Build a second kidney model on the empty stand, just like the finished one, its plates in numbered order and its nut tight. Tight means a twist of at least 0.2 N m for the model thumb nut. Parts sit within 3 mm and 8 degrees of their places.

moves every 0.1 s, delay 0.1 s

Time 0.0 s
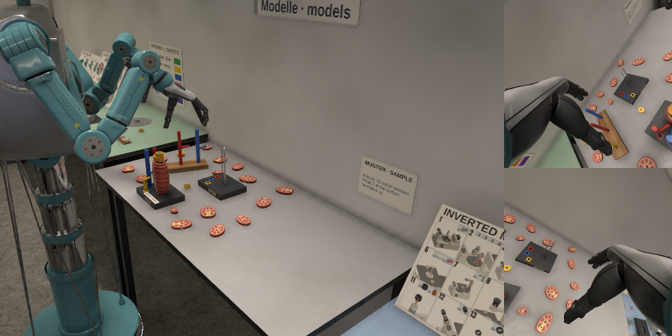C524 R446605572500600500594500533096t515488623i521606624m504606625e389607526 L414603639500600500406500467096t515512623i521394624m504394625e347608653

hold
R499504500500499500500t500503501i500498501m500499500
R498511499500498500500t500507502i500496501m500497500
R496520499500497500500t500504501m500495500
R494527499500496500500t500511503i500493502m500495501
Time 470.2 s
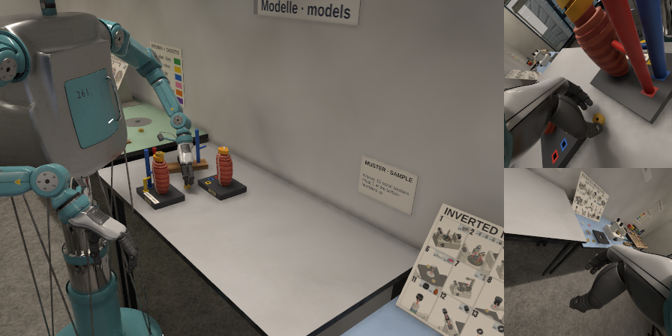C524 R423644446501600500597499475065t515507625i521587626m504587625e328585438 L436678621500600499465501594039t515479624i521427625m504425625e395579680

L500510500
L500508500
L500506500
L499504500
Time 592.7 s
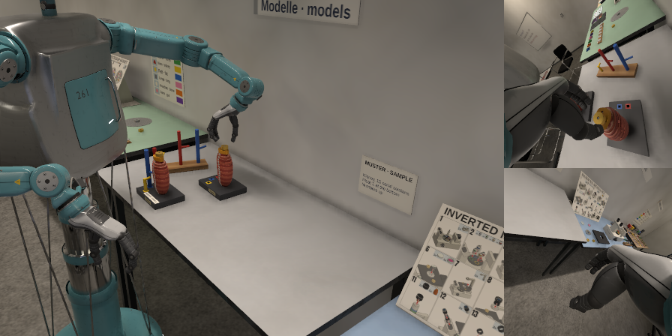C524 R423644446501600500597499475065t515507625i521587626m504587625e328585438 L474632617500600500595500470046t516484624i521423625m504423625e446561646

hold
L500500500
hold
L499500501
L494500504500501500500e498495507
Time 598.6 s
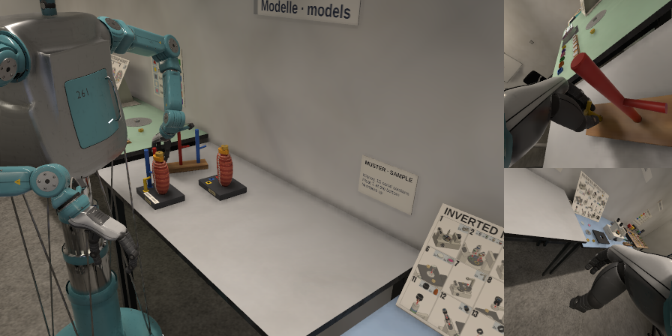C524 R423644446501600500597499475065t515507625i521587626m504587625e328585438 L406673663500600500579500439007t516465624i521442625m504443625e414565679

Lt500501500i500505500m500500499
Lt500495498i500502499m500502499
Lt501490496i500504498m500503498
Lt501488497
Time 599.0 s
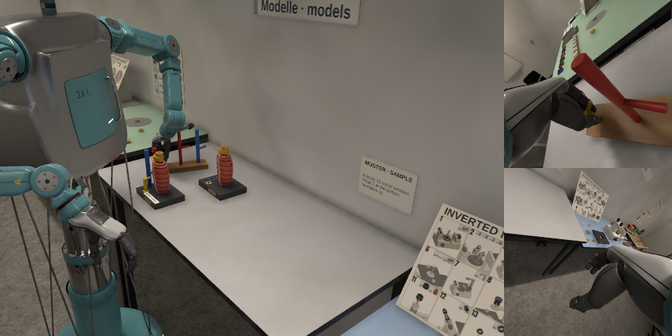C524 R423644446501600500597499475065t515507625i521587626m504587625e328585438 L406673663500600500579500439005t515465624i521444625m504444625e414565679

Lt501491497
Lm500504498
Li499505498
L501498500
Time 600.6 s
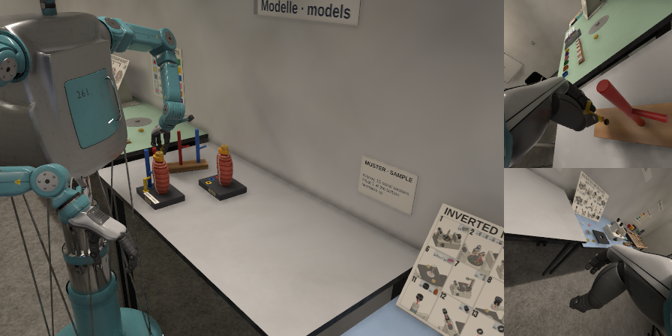C524 R423644446501600500597499475065t515507625i521587626m504587625e328585438 L406664663500600500579500438004t515463624i521444625m503445625e410559682

L500496499
hold
hold
hold
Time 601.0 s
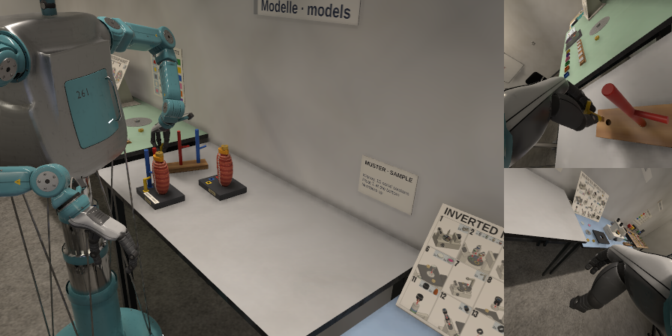C524 R423644446501600500597499475065t515507625i521587626m504587625e328585438 L406663662500600500579500439004t515463624i521444625m503445625e409558683

L502499497500503500500
L505499493500505500500
L507500488500507500500
L509500484500509500500
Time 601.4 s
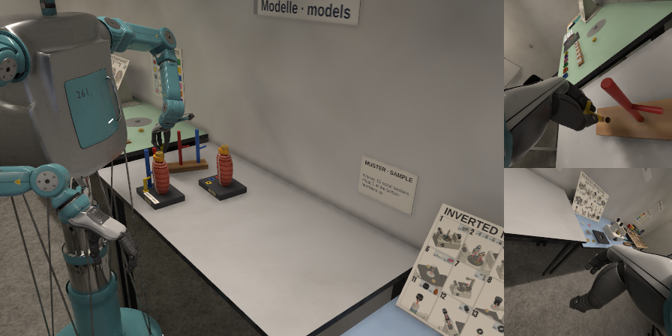C524 R423644446501600500597499475065t515507625i521587626m504587625e328585438 L408662660500600500575500434004t515463624i521444625m503445625e411560681

L511500481500511500500
L513500480500513500500
L513500480500514500500e519510487
L513499480500513500500
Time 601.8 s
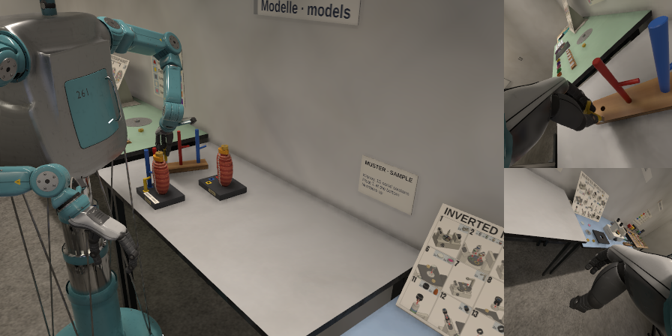C524 R423644446501600500597499475065t515507625i521587626m504587625e328585438 L413662651500600500561500421004t515463624i521444625m503445625e418564677

L515499480500513500500
L516500481500514500500
L516501482500514500500
L515501483500513500500
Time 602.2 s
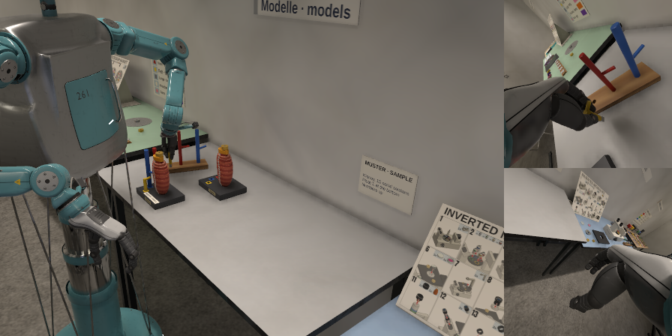C524 R423644446501600500597499475065t515507625i521587626m504587625e328586437 L420662643500600500544500410004t515463624i521444625m503445625e424568671

L515500485500513500500
L516500486500513499500
L516501486500513499500
L515501487500514500500
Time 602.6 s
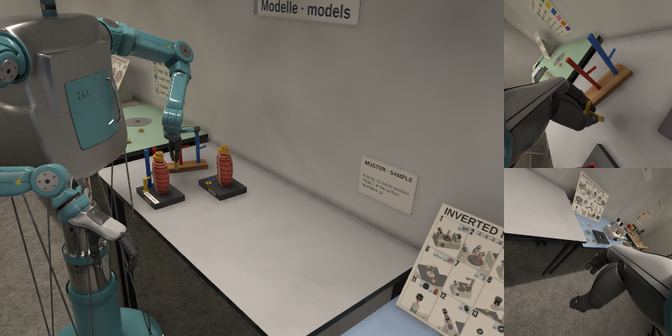C524 R423644446501600500597499475065t515507625i521587626m504587625e328586437 L426663637500600500526500404004t515463624i521444625m503445625e429570665

L516501488500514500500
L516500488500513500500
L517500487500513500500
L517501488500513500500
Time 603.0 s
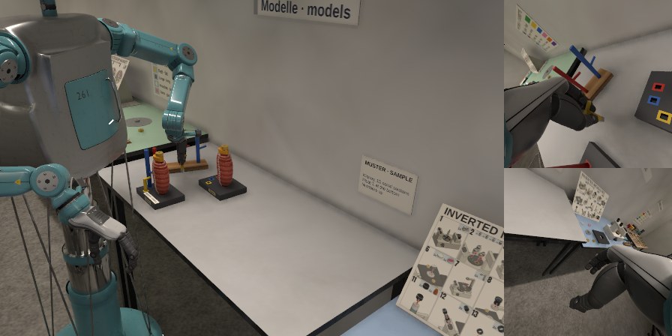C524 R423644446501600500597499475065t515507625i521587626m504587625e328586437 L433663632500600500506500400004t515463624i521444625m503445625e433571661

L517501489500514500500
L517501489500514500500
L518501488500513499500e510497488
L519501488500513499500
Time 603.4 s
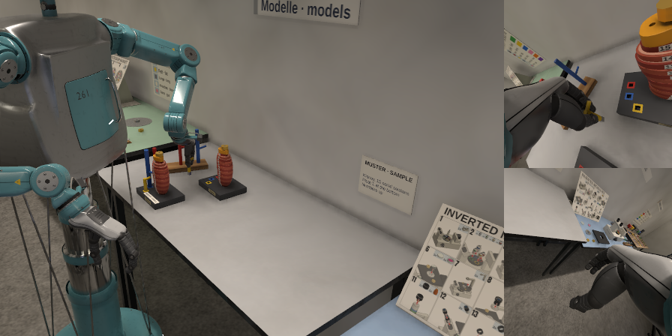C524 R423644446501600500597499475065t515507625i521587626m504587625e328586438 L441663627500600500486500401004t515463624i521444625m503445625e437571656

L522501489500512500500
L523503491500511500500
L522503494500509500500
L520502497500506500500
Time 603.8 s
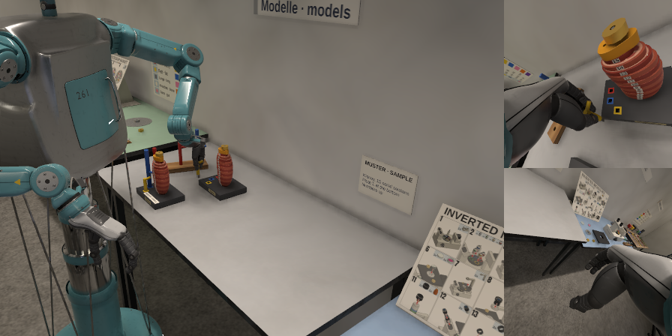C524 R423644446501600500597499475065t515507625i521587626m504587625e328586438 L450664623500600500470500404004t515463624i521444625m503445625e440570652

L517501498500504500500
L515501498499503500500
L512502499499502499500
L509503499
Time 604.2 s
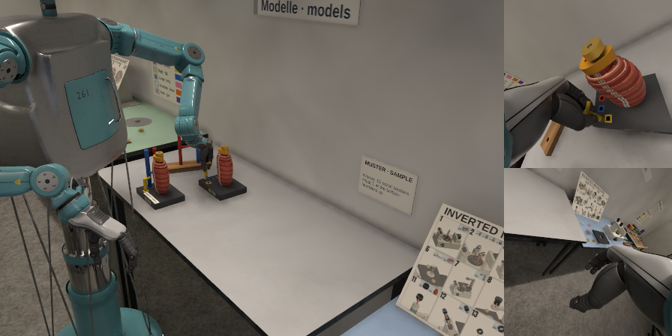C524 R423644446501600500597499475065t515507625i521587626m504587625e328585438 L457665622500600500466500406004t515463624i521444625m503445625e441570651

L504504499500501500500
L501504499
hold
hold
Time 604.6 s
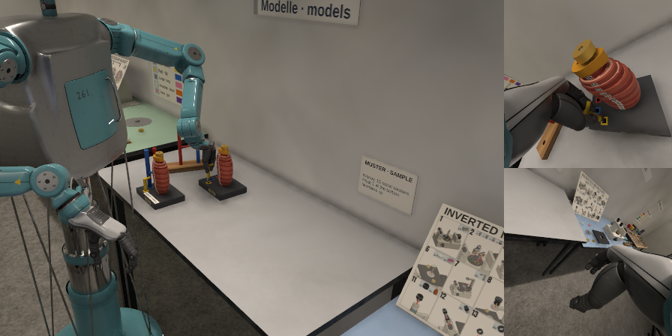C524 R423644446501600500597499475065t515507625i521587626m504587625e328585438 L458666622500600500465500406004t515463624i521444625m503445625e441570650

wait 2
L500501500
L500502500
L500503500500501500500
L500503500
L499503500
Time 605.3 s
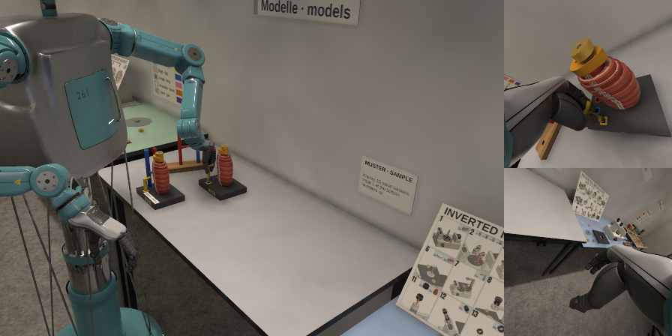C524 R423644446501600500597499475065t515507625i521587626m504587625e328585438 L458667622500600500464500407004t515463624i521444625m503445625e441571650

L499503500
L500504500
L501504500
L500503500
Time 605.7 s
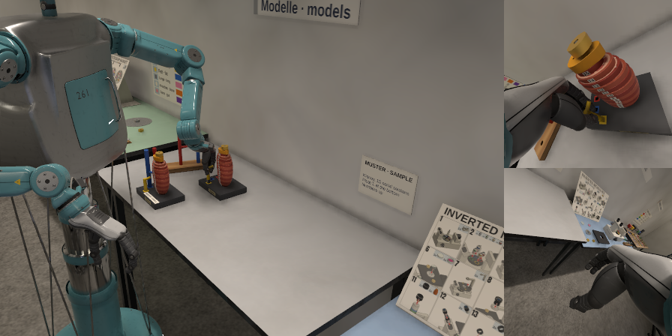C524 R423644446501600500597499475065t515507625i521587626m504587625e328585438 L458669622500600500464500407004t515463624i521444625m503445625e441572649

hold
L500501500
hold
hold
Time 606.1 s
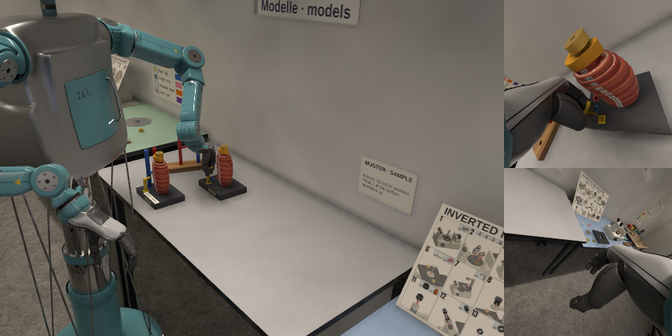C524 R423644446501600500597499475065t515507625i521587626m504587625e328585438 L458670622500600500464500407004t515463624i521444625m503445625e441572649

hold
L500501500t500487495i500507497m501505498
L500503500t501484494i499509497
L500504500m501506498
L500504500
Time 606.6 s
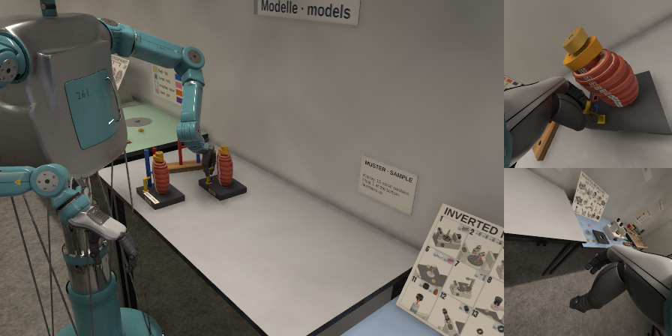C524 R423644446501600500597499475065t515507625i521587626m504587625e328585438 L458670622500600500464500407003t515462624i521444625m504444625e441573648

L500504500i500509496
L500503500
hold
Lt501488496
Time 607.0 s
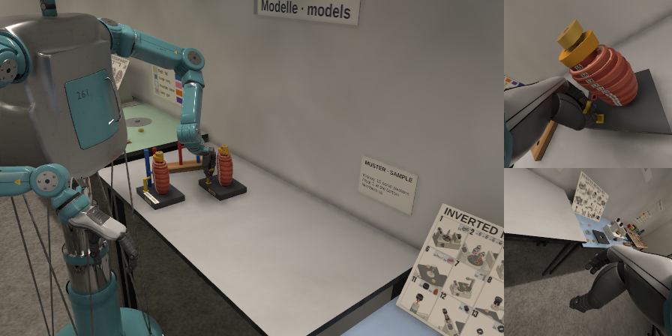C524 R423644446501600500597499475065t515507625i521587626m504587625e328585438 L458672622500600500464500407000t516459623i521447623m504445625e441573648

hold
Lm500506497
hold
L500501500
L499502500
L499503500
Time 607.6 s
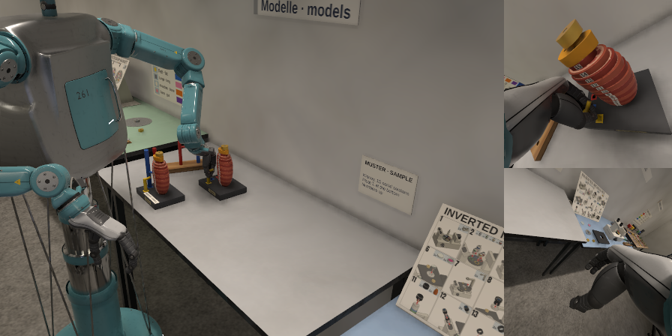C524 R423644446501600500597499475065t515507625i521587626m504587625e328585438 L458672622500600500464500407000t517458623i521447623m504446625e441574648

L500503500
L500502500
Lt499488495i499508498
Lt499486494i499510497m501506497
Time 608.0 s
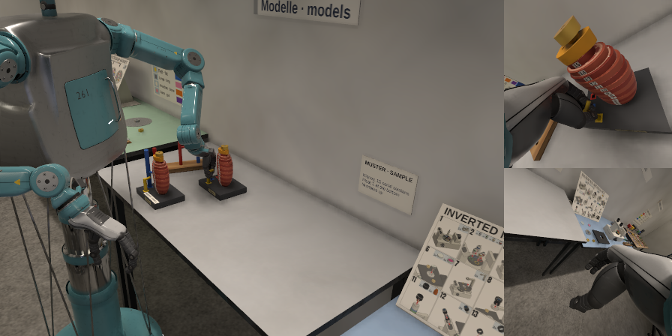C524 R423644446501600500597499475065t515507625i521587626m504587625e328585438 L458673622500600500464500407000t517457623i521447624m504446625e441574648

Lt499484493i499511496m501507497
Lt500485493i499510495
L500502500t500482492i499511495
L500503499
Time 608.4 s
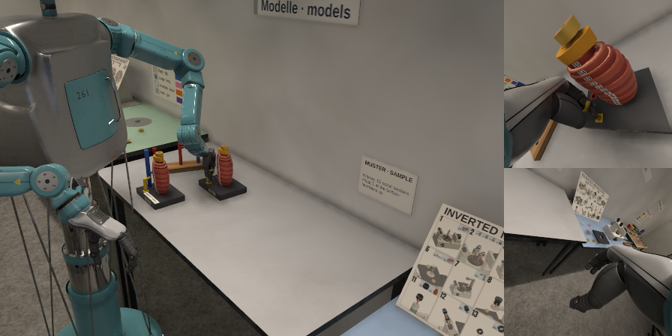C524 R423644446501600500597499475065t515507625i521587626m504587625e328585438 L458673622500600500464500407000t518457623i521448624m504447625e441574648

L500504499i499511495m501507496
L501504500m501508496
L501504500
hold
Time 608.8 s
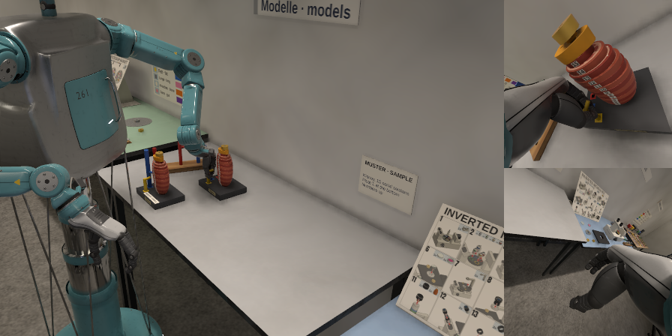C524 R423644446501600500597499475065t515507625i521587626m504587625e328585438 L458673622500600500464500407000t519456623i521448624m504447625e441574647

hold
L500503499
Lt499485493i499510496m501507497
L499502499t499487494i499510496m501507497
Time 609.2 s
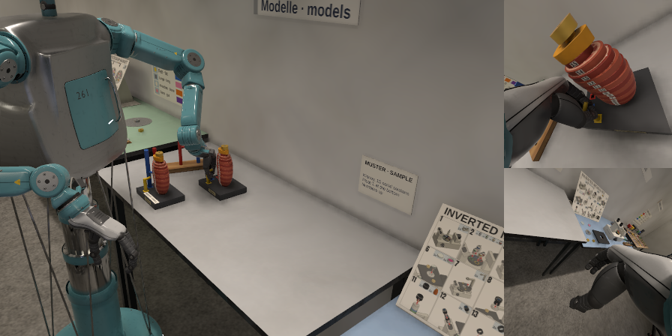C524 R423644446501600500597499475065t515507625i521587626m504587625e328586438 L458674622500600500464500407000t519456623i521449624m504446625e441575647

L499500500t498490496i500506498m501506498
L499499500t499491497i500506498
L499498500t498492497i500505498
L499497500t498495498i499503499m500505498
